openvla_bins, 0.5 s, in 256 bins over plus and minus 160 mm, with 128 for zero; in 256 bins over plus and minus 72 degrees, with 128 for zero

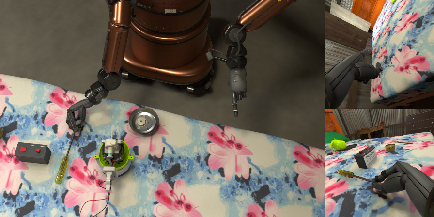R -311 72 1358, -8 100 6, -100 -8 4, 0, tips 12 32 105, 19 37 104, 5 45 105, -8 35 50. L 245 -31 1267, 19 61 77, -1 -78 63, 5, tips 19 -60 89, 22 -120 82, 4 -34 54, -8 -32 49. Camera 1273, 1 -45 -89

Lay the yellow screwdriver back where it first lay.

128 130 131 129 128 128 0 129 130 128 128 128 128 127 127 128 128 128 127 128 128 128 128 128 128 14 128 128 128 128 128 128 128 128 128 128 128 128
